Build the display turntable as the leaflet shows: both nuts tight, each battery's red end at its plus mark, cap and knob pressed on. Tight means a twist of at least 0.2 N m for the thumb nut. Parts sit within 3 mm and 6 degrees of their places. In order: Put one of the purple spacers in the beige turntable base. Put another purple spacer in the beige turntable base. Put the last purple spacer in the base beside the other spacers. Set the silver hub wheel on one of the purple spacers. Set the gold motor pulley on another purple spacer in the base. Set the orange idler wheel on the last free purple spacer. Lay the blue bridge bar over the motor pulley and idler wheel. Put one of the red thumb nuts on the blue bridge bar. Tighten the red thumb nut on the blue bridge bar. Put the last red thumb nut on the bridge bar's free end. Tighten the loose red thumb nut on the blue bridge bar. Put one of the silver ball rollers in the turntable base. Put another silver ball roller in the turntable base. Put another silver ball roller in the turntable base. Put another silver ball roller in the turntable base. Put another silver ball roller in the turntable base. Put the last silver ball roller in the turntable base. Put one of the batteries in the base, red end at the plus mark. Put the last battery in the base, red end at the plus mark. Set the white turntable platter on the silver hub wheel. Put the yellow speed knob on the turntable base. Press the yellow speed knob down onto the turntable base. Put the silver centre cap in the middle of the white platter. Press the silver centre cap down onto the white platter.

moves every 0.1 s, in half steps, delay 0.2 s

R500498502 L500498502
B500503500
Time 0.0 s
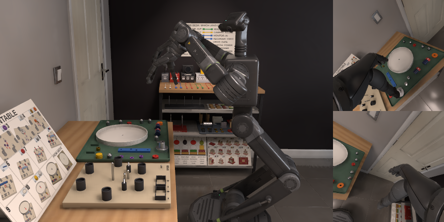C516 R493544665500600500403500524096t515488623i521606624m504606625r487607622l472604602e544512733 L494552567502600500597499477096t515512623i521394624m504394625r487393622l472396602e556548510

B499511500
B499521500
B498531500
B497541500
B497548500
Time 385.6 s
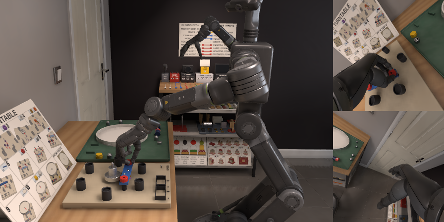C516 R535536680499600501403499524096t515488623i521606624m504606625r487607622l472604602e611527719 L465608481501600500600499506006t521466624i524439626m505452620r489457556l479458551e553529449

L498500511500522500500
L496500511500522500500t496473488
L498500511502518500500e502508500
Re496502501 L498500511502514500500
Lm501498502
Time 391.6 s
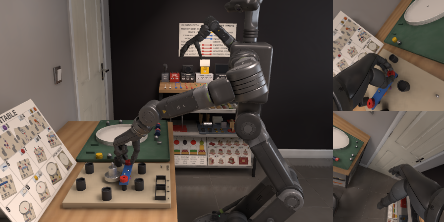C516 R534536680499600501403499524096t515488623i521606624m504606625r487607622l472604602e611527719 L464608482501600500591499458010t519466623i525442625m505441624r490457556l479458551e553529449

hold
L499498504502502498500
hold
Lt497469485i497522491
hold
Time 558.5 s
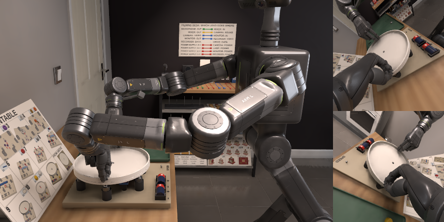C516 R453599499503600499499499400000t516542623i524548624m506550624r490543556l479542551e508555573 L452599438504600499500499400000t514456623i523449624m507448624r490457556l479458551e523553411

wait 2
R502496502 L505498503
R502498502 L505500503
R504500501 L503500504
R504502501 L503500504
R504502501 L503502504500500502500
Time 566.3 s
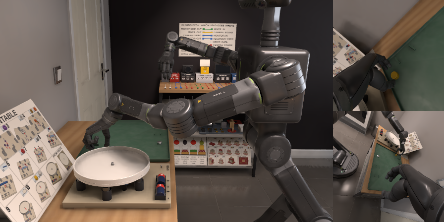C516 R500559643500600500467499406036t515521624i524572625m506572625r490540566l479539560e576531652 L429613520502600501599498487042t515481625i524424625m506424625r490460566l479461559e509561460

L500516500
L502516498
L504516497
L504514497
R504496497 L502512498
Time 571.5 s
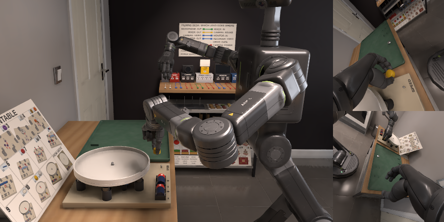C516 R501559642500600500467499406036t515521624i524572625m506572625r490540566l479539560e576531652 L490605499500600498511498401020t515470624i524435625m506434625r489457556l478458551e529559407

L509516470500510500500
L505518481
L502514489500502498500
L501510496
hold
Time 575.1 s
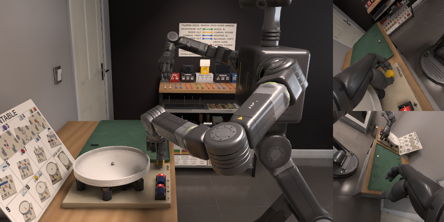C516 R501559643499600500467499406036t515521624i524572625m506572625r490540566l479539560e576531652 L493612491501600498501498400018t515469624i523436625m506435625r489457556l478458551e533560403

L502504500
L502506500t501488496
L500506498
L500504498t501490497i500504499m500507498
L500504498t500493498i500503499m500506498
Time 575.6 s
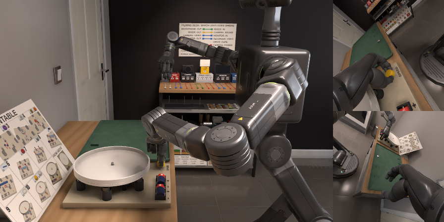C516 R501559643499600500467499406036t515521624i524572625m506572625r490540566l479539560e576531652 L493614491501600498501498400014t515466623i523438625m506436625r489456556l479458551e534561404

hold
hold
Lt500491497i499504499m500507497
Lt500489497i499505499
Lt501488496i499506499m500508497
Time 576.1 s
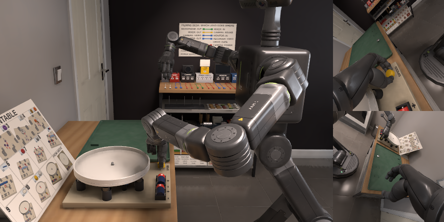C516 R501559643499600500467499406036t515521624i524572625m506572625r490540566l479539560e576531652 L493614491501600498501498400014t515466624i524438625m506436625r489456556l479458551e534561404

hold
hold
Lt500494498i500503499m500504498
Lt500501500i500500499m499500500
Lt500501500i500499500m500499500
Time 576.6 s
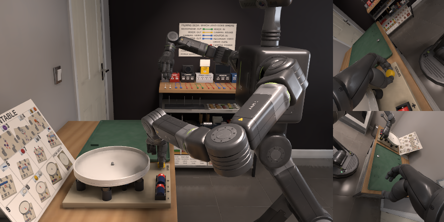C516 R501559643499600500467499406036t515521624i524572625m506572625r490540566l479539560e576531652 L493614491501600498501498400014t515466623i523438625m506436625r489456556l479458551e534561404

Lt500501500i500498500m500498500
Lt500502500i500498500m500497500
L500500500t500503500i500497500m500497500
Lt500509500i500493500m500493500r500502504l500501503
Li500493500m500495500r500501505l500502505
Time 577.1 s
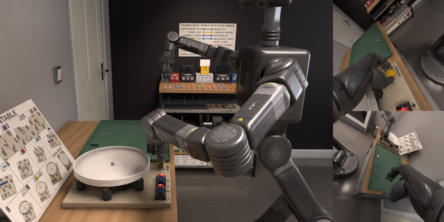C516 R501559642499600500467499406036t515521624i524572625m506572625r490540566l479539560e576531652 L493615491501600498501498400020t515469624i524435625m506433625r489456556l479458551e534561404

Lt500506501r500501505l500503506
Lt500503501m500499500r501501505l500501504
Lr501501504l500500503
Lr500501504l500500502
hold
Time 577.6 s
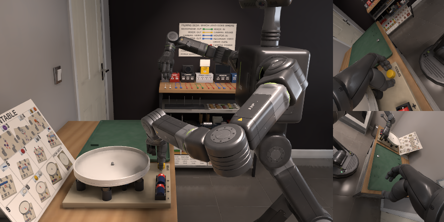C516 R501559643499600500467499406036t515521624i524572625m506572625r490540566l479539560e576531652 L493615491501600498501498400035t515478624i524428625m506428625r490459563l479461558e533561404

hold
L500496498
L500492498
L502488498
L502482498
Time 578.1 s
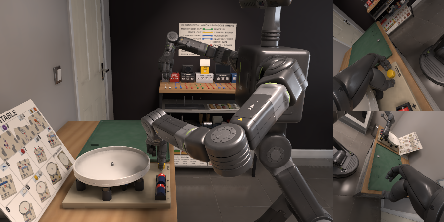C516 R501559643499600500467499406036t515521624i524572625m506572625r490540566l479539560e576531652 L493614491501600498501498400036t515479625i524428625m506428625r490459566l479461559e533561404

L500480498
L498480498
L500484498
L500486498
hold
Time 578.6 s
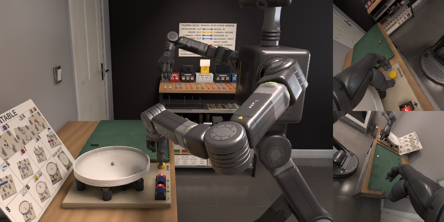C516 R501559643499600500467499406036t515521624i524572625m506572625r490540566l479539560e576531652 L493610491501600498501498400036t515479625i524428625m506428625r490459566l479461559e533560403

hold
L502498498
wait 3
Lt500494500i500504500m500505500
hold
L502498500t500494500i500504500m500505500
Lt500495500i500504500m500505500
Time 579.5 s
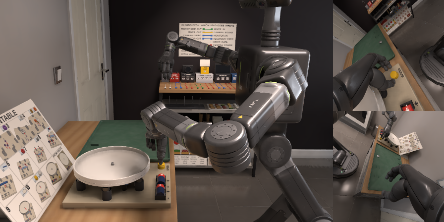C516 R501559643499600500467499406036t515521624i524572625m506572625r490540566l479539560e576531652 L493609491501600498501498400030t515476625i524430625m506430625r490459566l479461559e533559403

Lt500495500i500504500m500505500
Lt500495500i500504500m500505500
Lt500495500i500504500m500505500
Lt500495500i500504500m500505500
Lt500495500i500504500m500505500
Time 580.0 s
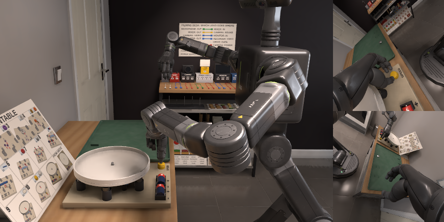C516 R501559643499600500467499406036t515521624i524572625m506572625r490540566l479539560e576531652 L493609491501600498501498400015t515468625i524436625m506438625r490459566l479461559e533559403

Lt500495500i500504500m500505500
Lt499495500i500504500m500505500
Lt499495500i500504501m500505500
Li500504500m500504499
Lt500497500i500506500m500503500
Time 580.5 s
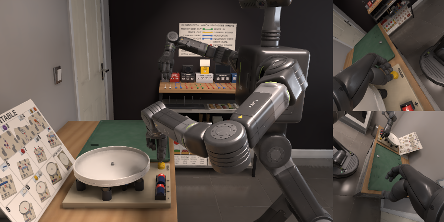C516 R501559643499600500467499406036t515521624i524572625m506572625r490540566l479539560e576531652 L493609491501600498501498400001t515460625i524443625m506446626r490459566l479461559e533559403

Lt501495498i499503499m500503499
L502500498t502482492i498508496m499509495r500500498l500500499
L502502500t503471486i497513494m499514492r500500497l500500497
L502504500t506461477i495519491m498520488l501500497
L502506500i495518491r500500497l501499497
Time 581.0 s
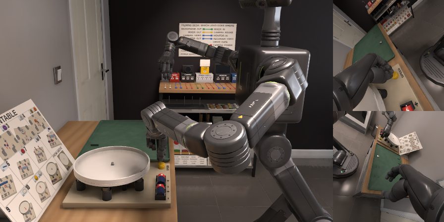C516 R501559643499600500467499406036t515521624i524572625m506572625r490540566l479539560e576531652 L493609491501600498501498400000t515455624i524448625m506450625r490459565l479461559e533559403

L502506498t505470480m499513491r500500497l501499498
L502508498t503482489i496512494m500505497l500500498
L501508496t504480486i496513493m499506496r500499497l500500498
L499508496t503481487i495511494l500500498
L499506496i495508496r500499497l500499498
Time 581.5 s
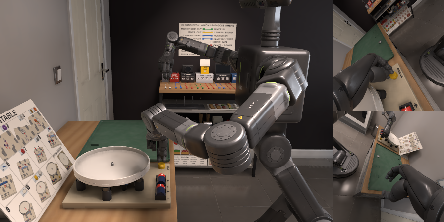C516 R501559643499600500467499406036t515521624i524572625m506572625r490540566l479539560e576531652 L493611491501600498501498400000t516441618i525454623m505459620r490459560l479460554e533560404

L500506498t504480486i496512494m499508495r500499498
L500506500r500499498l500499499
L500510498l500499499
L498510498i497512494r500499499
L497510496r500499499
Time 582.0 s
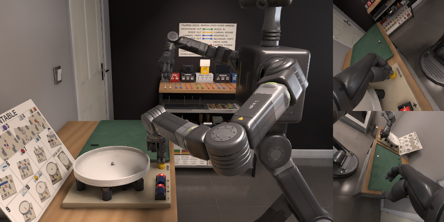C516 R501558642499600500467499406036t515521624i524572625m506572625r490540566l479539560e576531652 L493612491501600498501498400000t515439617i522454622m505460619r490458557l479459552e533561404

L497512496
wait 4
L497508494t504485489i498508496m500503497r500500501
L497506494t502505500i501494501m501489503r500500503l500501501
L497502494t501527506i502480503m501478505r500504506l501502505
L497498496t500535507i502479503m501473506r500504506l501502508e497492496
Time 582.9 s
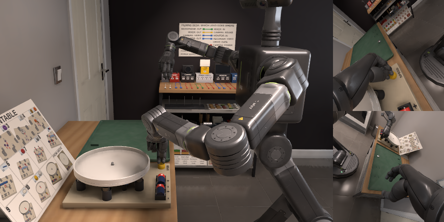C516 R501559643499600500467499406036t515521624i524572625m506572625r490540566l479539560e576531652 L493612491501600498501498400000t515440617i522454621m505459618r490457557l478459551e533561404

L497490496t500535509i502479505m501475508r500501506l500501506
L500484498t500538510i503477506
L502482498i503477507r500500502l500500501
L502484500m501477510r500500501l500500501
L500488500r500500501
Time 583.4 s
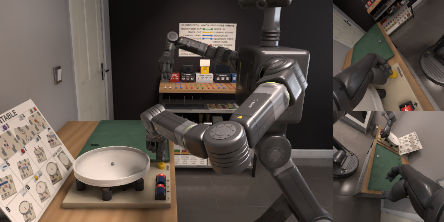C516 R501559643499600500467499406036t515521624i524572625m506572625r490540566l479539560e576531652 L493610491501600498501498400000t515442614i522453618m505457614r490460565l479461559e533559403

hold
L500496498
hold
hold
hold
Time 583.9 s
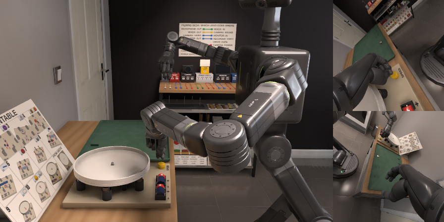C516 R501559643499600500467499406036t515521624i524572625m506572625r490540566l479539560e576531652 L492609491501600498501498400000t515443614i522453618m505456613r490460566l479461560e532559403

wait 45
L502498498t500527510i503483507m501480512
L504496497t500533510i504478507m501474512
L504494497t500538511i502473508m501475511
L502492498t500543510i503470507m501469511
L500492498t501543510i502464507m501464511
L500492498i503467508
Lt500546511i503468508m501466512
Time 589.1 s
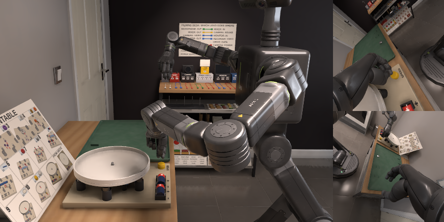C516 R501559642499600500467499406036t515521624i524572625m506572625r490540566l479539560e576531652 L493608491501600498501498400000t515443614i522453618m505455613r490460566l479461560e532558403

L502496498t500544511i503469508
Lt500546511
Lt500544511
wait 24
Lt508545511m499490508
Lt512545511m499484509
hold
Lm500484509
hold
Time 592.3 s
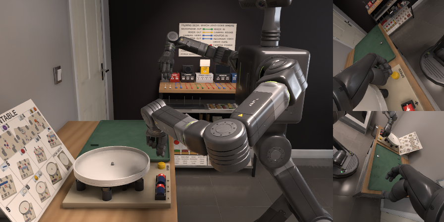C516 R501559643499600500467499406036t515521624i524572625m506572625r490540566l479539560e576531652 L493607491501600498501498400000t514444614i521453617m505454612r490460566l479461560e532558403

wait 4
Lt498542511i498510493m501512488
Li498514490
Lt498541510m500511488
Li499507493m500510488
hold
hold
hold
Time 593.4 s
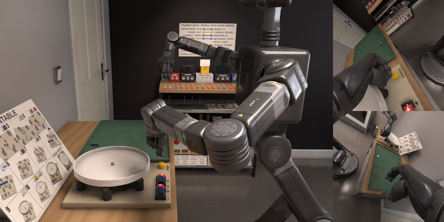C516 R501559643499600500467499406036t515521624i524572625m506572625r490540566l479539560e576531652 L493607491501600498501498400000t514450615i520462613m505463608r490460566l479461560e532558403

hold
hold
Lm500507490
Li499506494m500509488
hold
hold
Li499505494
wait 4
Lt500526509i500500498m500507490
Lt519522510i504473511m500495505r500501507l500500501
Lt543504502i511430509m500451523r499493532l500501514
Lt555482487i516402486m500402508r493453553l491478541
Lt554470472i515405482m501391486r489402526l477436536
Lt552477473i515408477m501422468r488403491l473421507
Lt513481478i499473477r493448478
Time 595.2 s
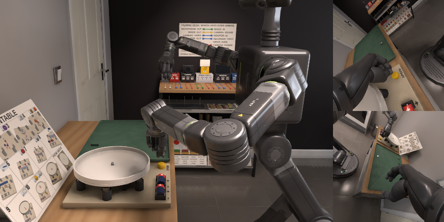C516 R501559642499600500467499406036t515521624i524572625m506572625r490540566l479539560e576531652 L493607491501600498501498400019t532437617i531414627m505392630r488433616l476451593e532558403

Li497492490m500493491r498483484l494477483
Lt499497498r499494493l498491490
Lt501498498
Lt502501500i500499499
Lt507520512i497507509m500504504r501508509l500501501
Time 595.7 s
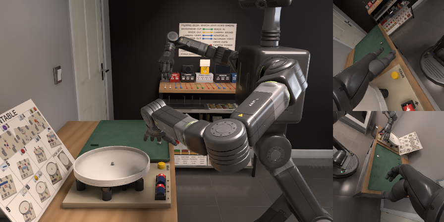C516 R501559643499600500467499406036t515521624i524572625m506572625r490540566l479539560e576531652 L493607491501600498501498400048t568414588i534356596m506346601r477352594l451378584e532558403

Lt496553531i494517517m501519515r505550528l504517515
Lt464580535i491533525m501533520r511592509l517559519
Lt445576522i493526518m501536516r511591466l526579489
Lt454546506i496520511r507552448l521560463
Lt476522497i499509504m500514502
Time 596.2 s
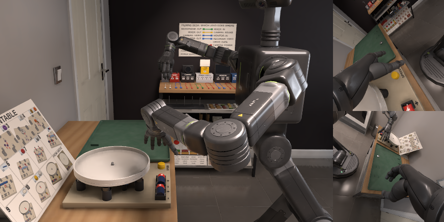C516 R501559643499600500467499406036t515521624i524572625m506572625r490540566l479539560e576531652 L493607491501600498501498400086t552478624i526381618m506373621r486430616l462420604e532558403

Lt491508497r501502490l504501483
Lr500500494l501500493
Lt498493501i500509501m500507500
Lt499486502i500512501m500512500
Lt500486501i500512500m500512500l500500499
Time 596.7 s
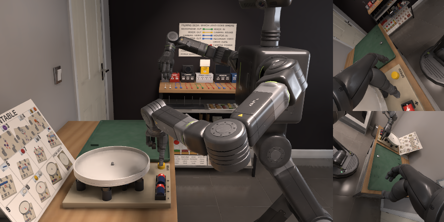C516 R501559643499600500467499406036t515521624i524572625m506572625r490540566l479539560e576531652 L493607491501600498501498400096t515512623i524395625m507393625r490460568l479461561e532558403

Li500511500m500512500
Li500512500m500512500
Li500512500m500512500
Lt500499498i500512500m500512500
Lt500493500i500505500m500512500
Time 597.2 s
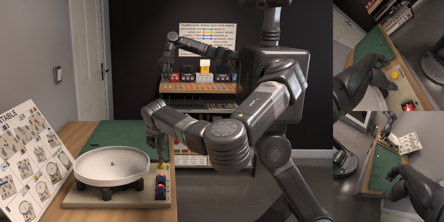C516 R501559643499600500467499406036t515521624i524572625m506572625r490540566l479539560e576531652 L493607491501600498501498400065t515495625i524416626m506414625r490460566l479461560e532558403

Lt500488500i500505500m500505500
Lt500488500m500504500
Lt500499500i500501500m500501500
Lt500491499i499507499m500507499r500500499l500500499
Lt500498500i500501500m500501500r499500500l501500500
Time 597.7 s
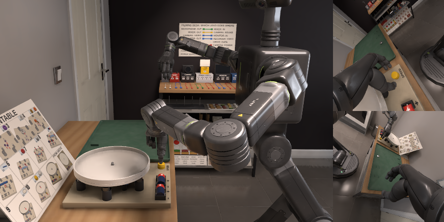C516 R501559643499600500467499406036t515521624i524572625m506572625r490540566l479539560e576531652 L493607491501600498501498400042t515484624i524426626m506426625r490460566l479461560e532558403

Lr500500501l501500500
Lt500499500r500500501
hold
hold
L500502498
L500506498
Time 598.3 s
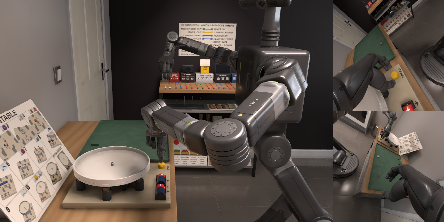C516 R501559643499600500467499406036t515521624i524572625m506572625r490540566l479539560e576531652 L493607491501600498501498400037t515480624i524428625m506428625r490460566l479461559e532558403

L502510498
L504512499
L504514499
L504516499
L502514498
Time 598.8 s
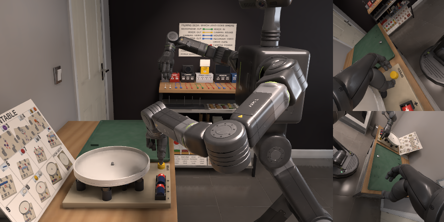C516 R501559643499600500467499406036t515521624i524572625m506572625r490540566l479539560e576531652 L493610491501600498501498400037t515480624i524428625m506428625r490460566l479461559e533559403

L500512498
L500512498
L500514498
L500512498
L500508498
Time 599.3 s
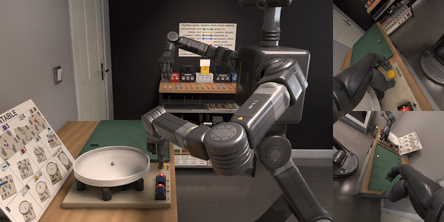C516 R501559643499600500467499406036t515521624i524572625m506572625r490540566l479539560e576531652 L493614491501600498501498400037t515480624i524428625m506428625r490460566l479461559e533561404

L500504498
hold
L500500498
hold
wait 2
Lt500495500i500505500m500505500
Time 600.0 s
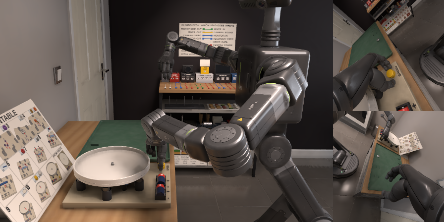C516 R501559643499600500467499406036t515521624i524572625m506572625r490540566l479539560e576531652 L493615491501600498501498400037t515480624i524428625m506428625r490460566l479461559e533561404

hold
Li500506500m500505500
Lt499496500i500506500m500505500
Li500506500m500505500
Lt500497500i500501500m500505500
Lt501500500i500503499m500501500
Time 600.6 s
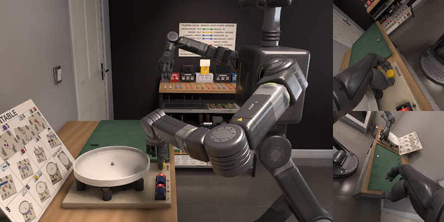C516 R501559643499600500467499406036t515521624i524572625m506572625r490540566l479539560e576531652 L493615491501600498501498400023t515473624i524435626m506435625r490460566l479461559e533561404

Lt501496499i499505499m500502499r500500498l500500499
Lt500496499i499504499r500500497l500500498
Lr500500497l500500497
Lr500500497
Lt500496499i500504499l500499498
Li499505499r500499498l500499498
L500498498r500499498
Li499505499m500503499r500499498l500499498
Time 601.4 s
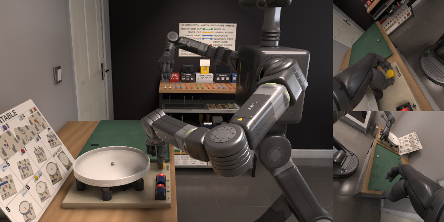C516 R501559643499600500467499406036t515521624i524572625m506572625r490540566l479539560e576531652 L493615491501600498501498400022t515472624i524435626m506436626r490460561l479460555e533561404

L502498498
L502496498
L504496497
L504494497
L504494497
L504492497
L504492497r500499499
L502492498
L502492498
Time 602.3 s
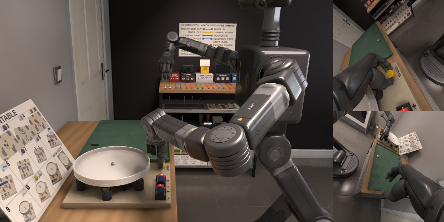C516 R500559643500600500467499406036t515521624i524572625m506572625r490540566l479539560e576531652 L493614491501600498501498400021t515472624i524435626m506436626r490459560l478459554e533561404

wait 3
L502498498t500498500i500502499m500502499
L502500500t500501500i500499500m500501500
Lm500499500
L502500498t500502500i500498500m500498500
Lt500502500i500498500m500497500
Lt500503500i500497500m500497500
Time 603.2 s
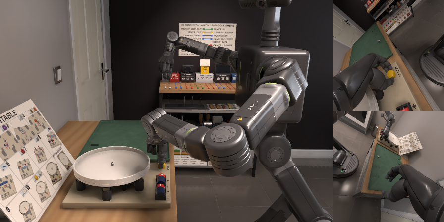C516 R501559642499600500467499406036t515521624i524572625m506572625r490540566l479539560e576531652 L493614491501600498501498400024t515474624i524434626m506434626r490458559l478459554e533561404

Lt500507500i500492500m500492500r500500502l500500502
Lt500505500m500494499r500502503
Li500496499r500502504
Lr500502503l500500502
L500496500r500500502
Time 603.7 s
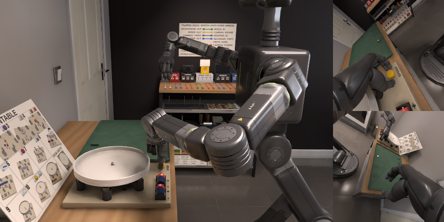C516 R501559643500600500467499406036t515521624i524572625m506572625r490540566l479539560e576531652 L493614491501600498501498400038t514480624i524426626m507427625r490460562l478459555e533561404

L500492500r500499503l501502503
L502486498l501502503
L502478498
L502472500
L501472506
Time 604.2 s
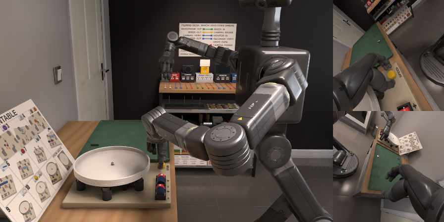C516 R501559643500600500467499406036t515521624i524572625m506572625r490540566l479539560e576531652 L493612491501600498501498400038t514480624i524426625m507427625r490460566l479461559e533560403

L500476520
L497482541
L496490564e461502544
L493498583
L491500595
